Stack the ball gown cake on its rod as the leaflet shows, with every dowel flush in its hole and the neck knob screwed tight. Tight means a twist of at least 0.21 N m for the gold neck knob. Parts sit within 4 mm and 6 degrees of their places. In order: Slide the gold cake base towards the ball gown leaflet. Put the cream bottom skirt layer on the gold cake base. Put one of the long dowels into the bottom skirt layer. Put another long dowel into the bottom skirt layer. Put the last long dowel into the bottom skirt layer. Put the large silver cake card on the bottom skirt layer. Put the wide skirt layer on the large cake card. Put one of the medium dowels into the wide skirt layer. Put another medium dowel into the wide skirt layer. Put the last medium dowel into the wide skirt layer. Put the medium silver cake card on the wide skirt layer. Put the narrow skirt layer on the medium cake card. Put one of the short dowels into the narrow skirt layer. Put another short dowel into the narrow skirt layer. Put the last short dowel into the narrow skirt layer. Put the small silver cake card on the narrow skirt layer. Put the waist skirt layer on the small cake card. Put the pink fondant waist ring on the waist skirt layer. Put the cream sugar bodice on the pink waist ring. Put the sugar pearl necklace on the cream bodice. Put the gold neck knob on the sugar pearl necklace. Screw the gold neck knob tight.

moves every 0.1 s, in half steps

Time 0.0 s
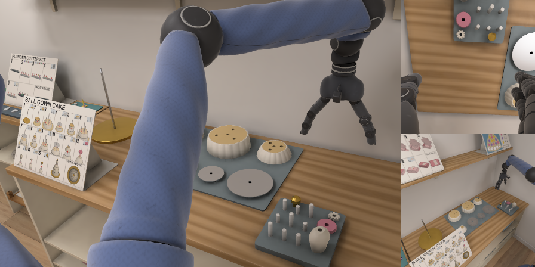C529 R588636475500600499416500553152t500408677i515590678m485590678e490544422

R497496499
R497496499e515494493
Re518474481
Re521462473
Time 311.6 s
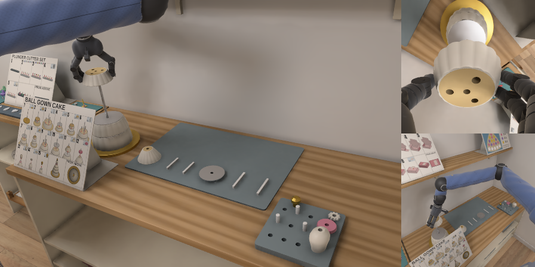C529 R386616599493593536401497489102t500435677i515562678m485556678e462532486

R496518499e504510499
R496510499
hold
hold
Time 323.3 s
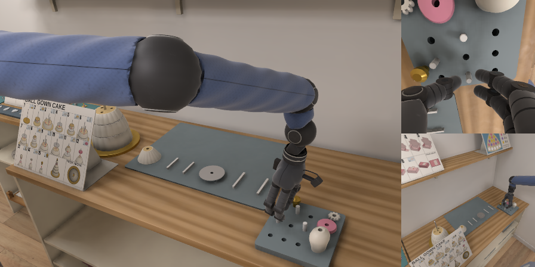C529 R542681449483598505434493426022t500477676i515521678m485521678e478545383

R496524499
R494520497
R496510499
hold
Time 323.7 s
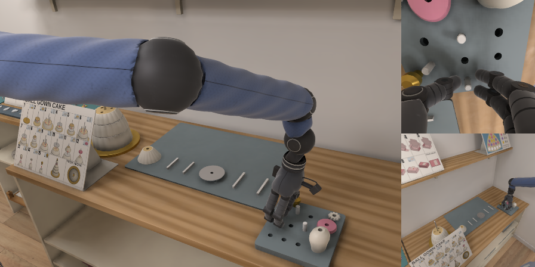C529 R541686449483598505434493426022t500477676i515521678m485521678e478547385

hold
hold
hold
Rt500504500i500496500m500497500
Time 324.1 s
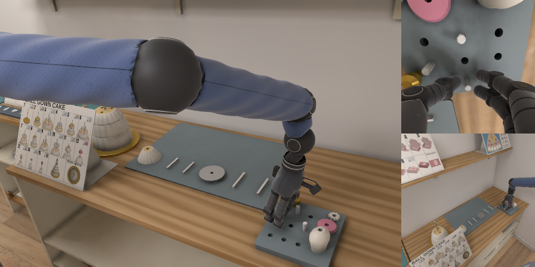C529 R541686449484598505433493426022t500477676i515521678m485521678e478547385

Rt500505500i500495500m500496500
Rt500505500i500495500m500496500
Rt500505500i500495500m500496500
Rt500504500i500496500m500496500
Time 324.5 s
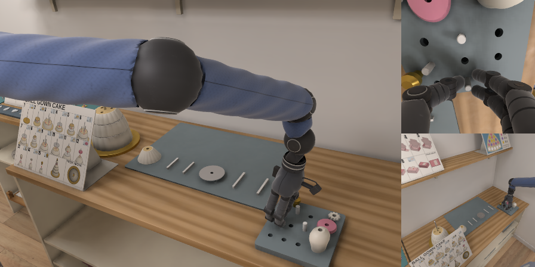C529 R541686449484598505434493426011t500483676i515516678m485517678e478547385

Rm500496500
Rt500506498i500495499m500496499
Rt500512495i500491497m500492497
Rt500514494i500490496m500490496
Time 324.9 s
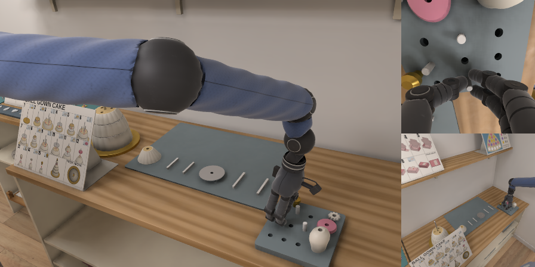C529 R541686449484598505433493426000t500489675i515508676m485514678e478547385

Rt500509496i500494497m500491496
Rt500506498i500499500m500492497
Rt500503499i500502501m500493498
Rt500502499i500503501m500494498
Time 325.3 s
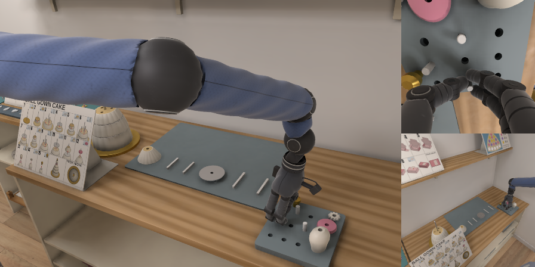C529 R541686449484598505433493426000t500489676i515506675m485515678e478547385

Rt500501500i500503502m500495499
R497494500t500501500i500503501m500496499
R497486500t500501500i500503501m500497499
R497478500t500501500
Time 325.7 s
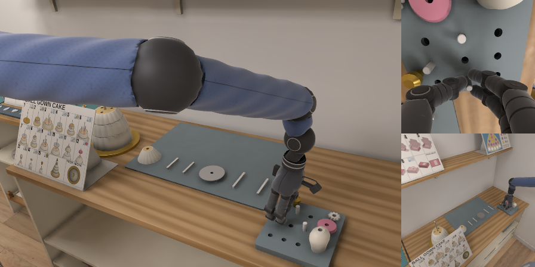C529 R541684449484598505433493426002t500487676i515509677m485515678e478547384

R496472499t500500499i500502501m500498499
R496468499t500500499
R497468500
R496470501t500502500m500498499
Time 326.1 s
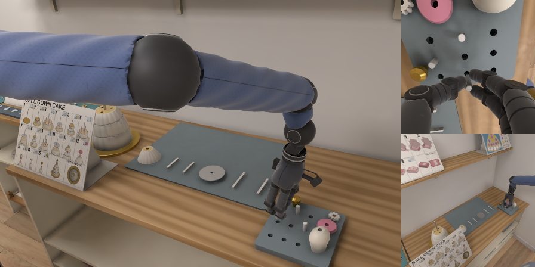C529 R541679449484599506433493426004t500486676i515510678m485514678e478545382

R497480500t500505499i500498499m500496499
Rt500506498i500497498m500495498
Rt500505498i500497499
Rt500502499i500499500m500496499
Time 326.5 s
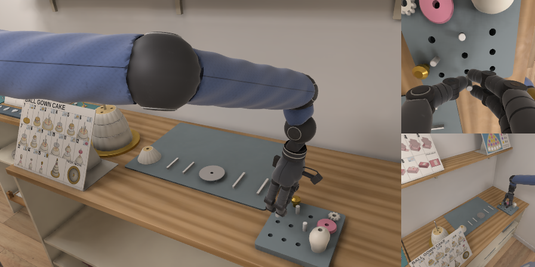C529 R541677449484598505433493426001t500488676i515508676m485514678e478544381

Rt500501500i500501501m500497499
Ri500502501
Rt500501500i500502501m500497499
R496494499t500501500
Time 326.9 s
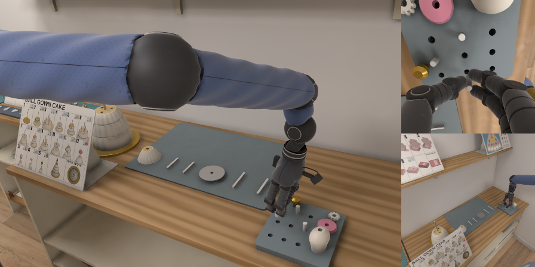C529 R541677449484598505433493426003t500487677i515509677m485514678e478544381

Rm500498500
Rt500500499i500501501
Ri500501500
Ri500501500m500499499
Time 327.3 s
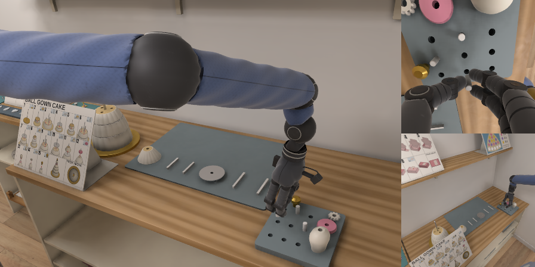C529 R541677449484598505433493426004t500486676i515510678m485514678e478544381

R496486501t500501500
R493470504t500502500m500498499
R481460515500498500500t500504499i500498499m500496499
R460464533500494500500
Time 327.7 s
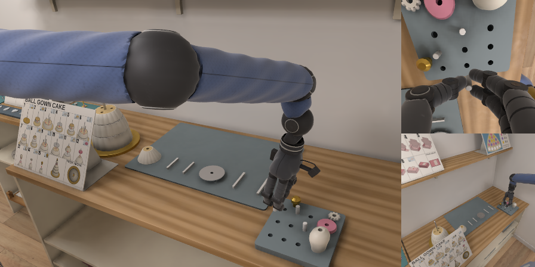C529 R540672450484598505434493425003t500487676i515511678m485514678e478542379

R443470556500492500500t500502499i500499499m500497499
R431474570500488500500m500498499
R425474575499486501500t500501500i500501501e508494531
R424474577500486503500e509494536
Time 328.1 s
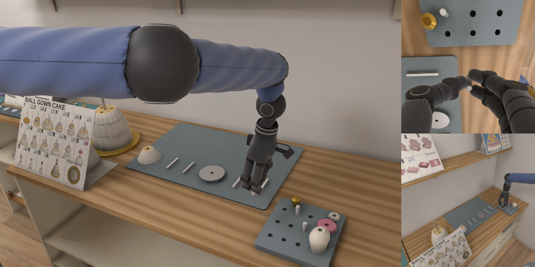C529 R526667464484599504440493420003t500487676i515510677m485514678e478541381

R425472578501488501500e508494534
R424474577501490501500
R421476577501488501500t500501500m500499500
R422478575500488500500i500501500
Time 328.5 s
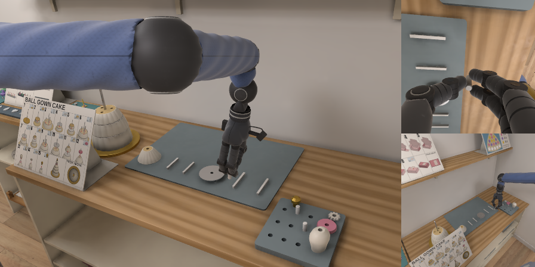C529 R509662482483599502449493414004t500486677i515510678m485514678e479539387

R425476575500490500500
R422476578500490503500e509496558
R422478575500490503500e509494558
R424476577500490500500
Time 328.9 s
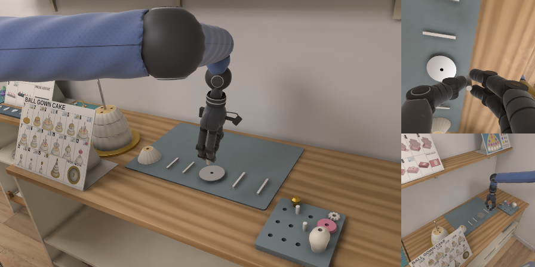C529 R493658499483599501455493411004t500486677i515511678m485515678e481538397

R422478575500490500500t500500499
R424474577501490501500
R422480575501490501500e504474574
R421480577500488500500t500501500e504470582
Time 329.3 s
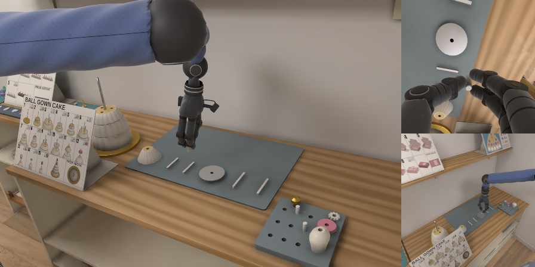C529 R477653515483599500462493408005t500486676i515511678m485514678e482536411

R422476578500490500500t500502500i500499500m500498499
R422480575500490503500t500503499m500497499e497476581
R425476575501490501500e492466586
R425476575500490500500t500502499m500498499
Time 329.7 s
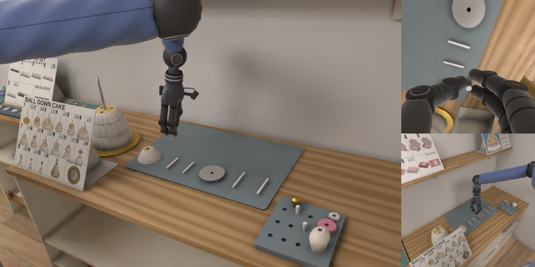C529 R461649532483598498469493405003t500487676i515511678m485514678e481529429

R422480575500490500500t500501500
R422480575501490501500
R422478575501490501500
R421476577500490500500t500501500e474472594
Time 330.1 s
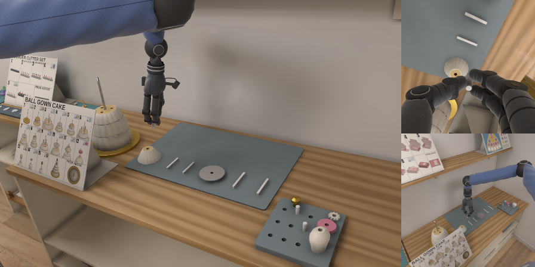C529 R444646548482598497477493403004t500486677i515510678m485514678e478529447

R421478577500490500500i500501500m500499500e470456596
R422478578501490499500e466468594
R422480575500490500500
R424482577501488501500
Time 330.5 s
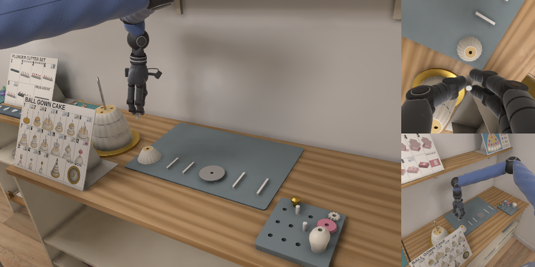C529 R430642563483598496483493402004t500486677i515511678m485515678e470521468

R424484577501488501500
R422486575501490499500
R421490577501490499500
R421494577501488499500e446498588
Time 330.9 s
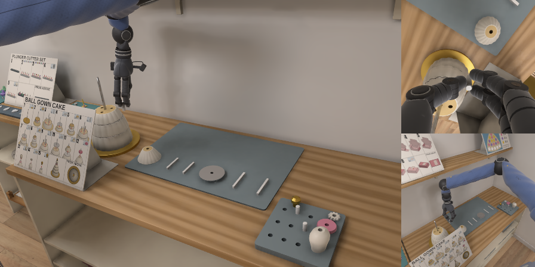C529 R414640580483598494492493401004t500486677i515511678m485515678e461521487

R422500575500490500500
R424504574501494501500
R435508563
R454506545
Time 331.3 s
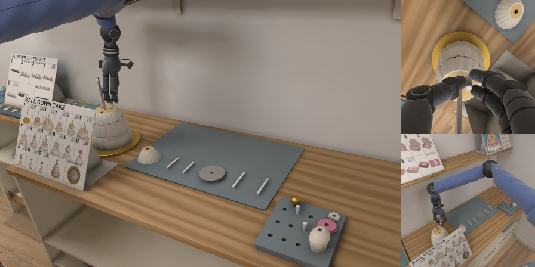C529 R399641595483598493497493400004t500486677i515511678m485515678e449523504

R473502526501500499500
R487498510
hold
hold
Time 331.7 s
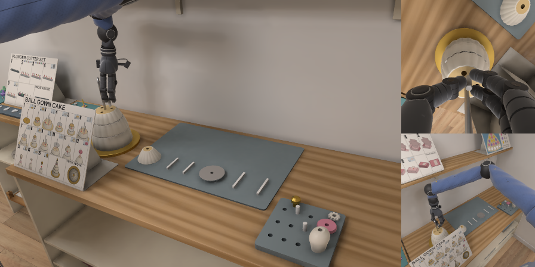C529 R395642599484598494497493400004t500486677i515511678m485515678e446523507

hold
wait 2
R497500500
hold
hold
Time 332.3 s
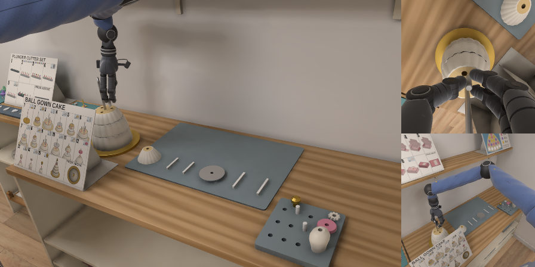C529 R395642599484598494497493400004t500486677i515511678m485515678e446524507

hold
R496502504501496496500
R494506508503490492500
R494506508504490490500
R497502506504492493500
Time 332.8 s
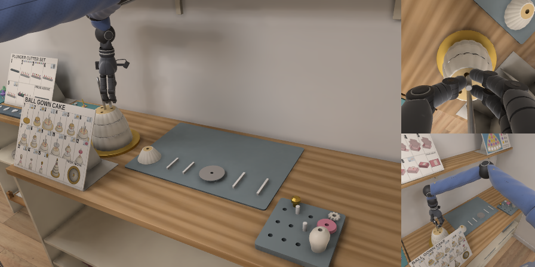C529 R395644601488599495502495400004t500486677i515511678m485515678e444523509

R497500503
hold
hold
hold
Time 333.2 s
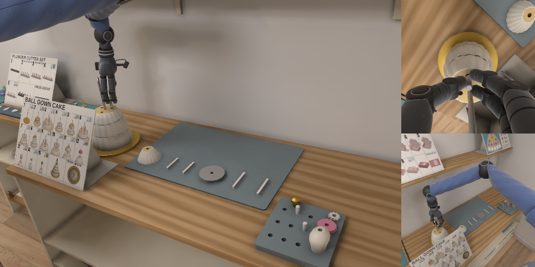C529 R395644601489599496503496400004t500486677i515511678m485515678e443523510

R494498500
R494500500
R496504499
R497506500
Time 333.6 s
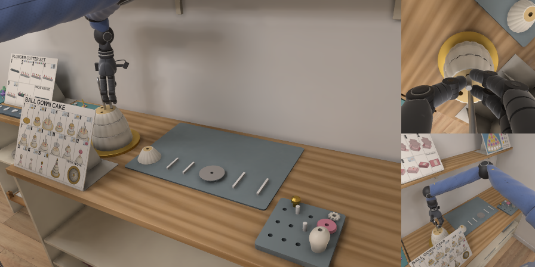C529 R395645601489599496504496400004t500486677i515511678m485515678e443523510

R497508500
R497508500
hold
hold
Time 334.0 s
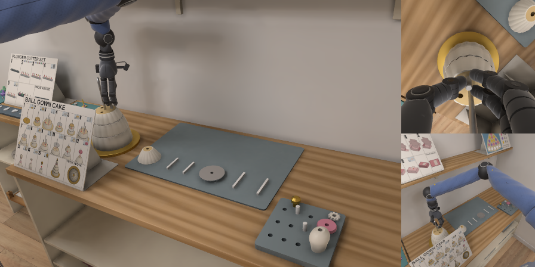C529 R395647601489599496504496400004t500486677i515511678m485515678e443524510

hold
R497506497
R497516497
R496512499
R496502499
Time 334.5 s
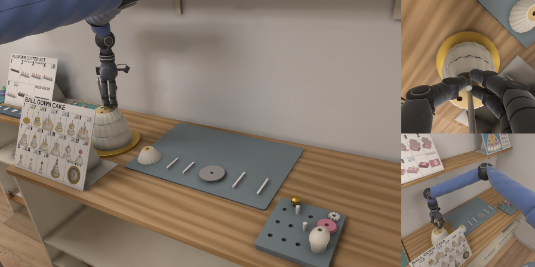C529 R395649601489599496504496400004t500486677i515511678m485515678e443526510

hold
hold
hold
hold
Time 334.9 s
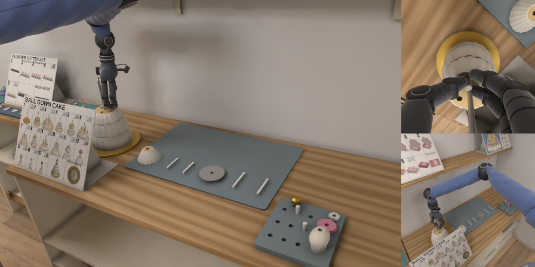C529 R395649601489599496504496400004t500486677i515511678m485515678e443526510

R497498500m500499500
Rt500499500m500499500
Rt500498500i500502500m500502500
Rt500497500i500503500m500503500
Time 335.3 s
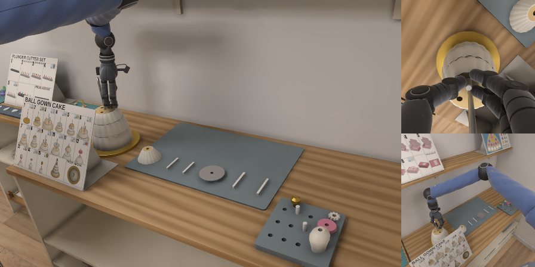C529 R395649601489599496504496400005t500486677i515511678m485515679e443526510

Rt500496500i500505500m500505500
Rt500492500i500508500m500507500
Ri500507500m500504500
hold
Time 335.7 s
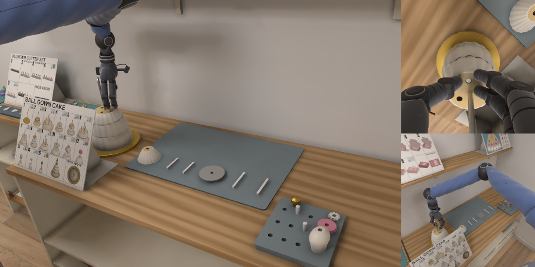C529 R395649601489599496504496400020t500478677i515519678m485521678e443526510

hold
hold
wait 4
R496490499
R496478499
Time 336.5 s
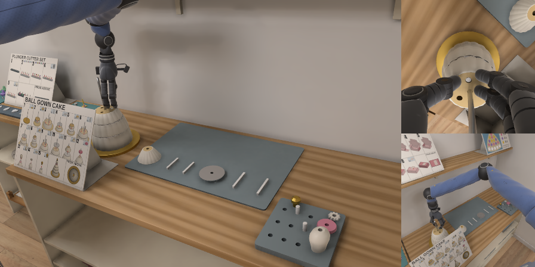C529 R395649601489599496504496400022t500477677i515521678m485522678e443526510

R497466500
R497462500e496476501
R496468499
hold
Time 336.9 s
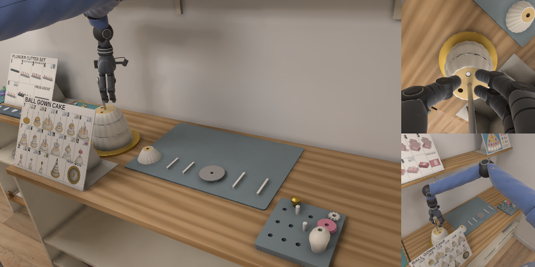C529 R395641601490599496504496400022t500477677i515521678m485522678e443521509

hold
hold
hold
R529496483
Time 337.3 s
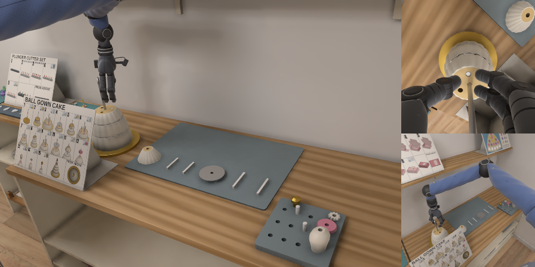C529 R395642601489599496504496400022t500477677i515521678m485522678e443520509

R561498463500504500500
R583500445500512500500
R587506435499520501500
R587508429499522501500
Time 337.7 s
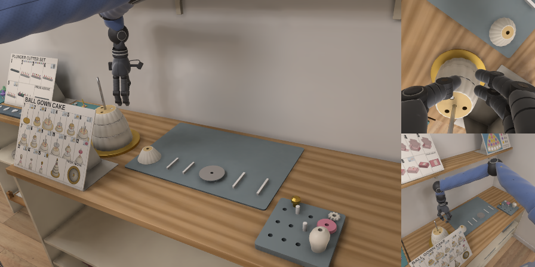C529 R411642591489599497495496400022t500477677i515521678m485522678e454521496

R583510428500522500500e554510420
R580510425500520500500e551510417
R580510425499520501500e548510415
R582512424499520501500
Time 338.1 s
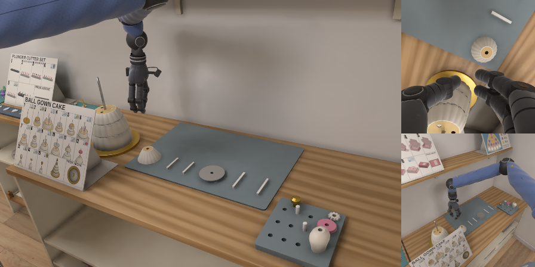C529 R430645575487599498480496402022t500477677i515521678m485522678e466523478

R582512424499520501500
R582510424500518500500
R579512423500518500500
R578512422499518501500e525512423
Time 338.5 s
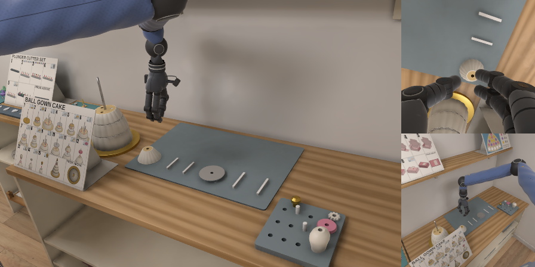C529 R450649557486599500464496407022t500477677i515521678m485522678e475526457

R578512422497518500500e524508421
R579512423500518500500e521510418
R579514421500520500500e517514420
R580512422500520500500e514512422
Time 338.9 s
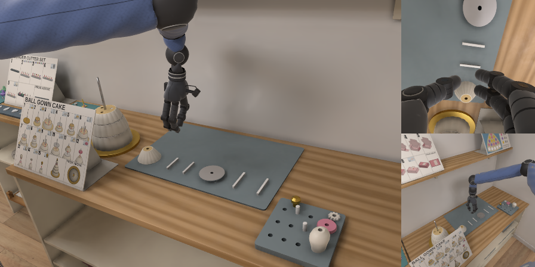C529 R468652540486599502452495413022t500477677i515521678m485522678e479527439

R578512422500518500500e511514425
R578512422500518500500e508512428
R578514422500518500500e504516435
R579512423500518500500e504514435
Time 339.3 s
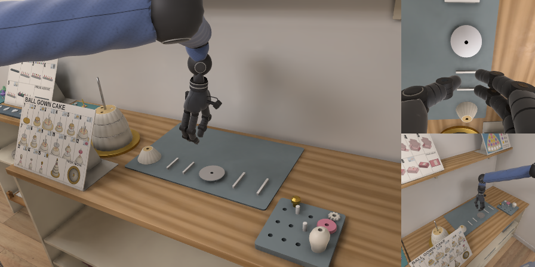C529 R486656523485599504440495420022t500477677i515521678m485522678e482529422

R578512422500518500500
R576514421500518500500
R578514419500518500500
R579514421499518499500
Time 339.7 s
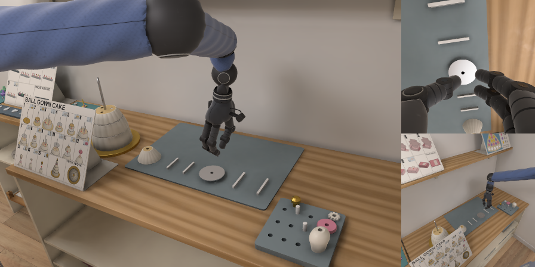C529 R503659506485599506430494429022t500477677i515521678m485522678e482532408

R578514422499518499500e498510460
R576514423500518500500e499506465
R578514422500520500500
R579514421500520500500
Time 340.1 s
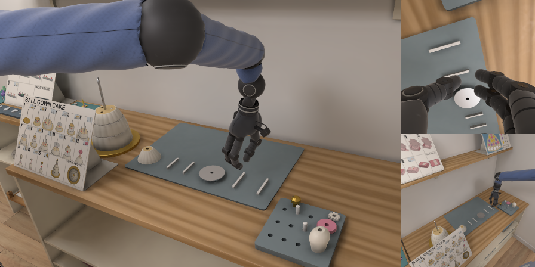C529 R521663490485599508421493440022t500477677i515521678m485522678e481533398

R579516421500520500500
R576518423500520500500
R575520422499520499500
R576522423501522499500e500512497
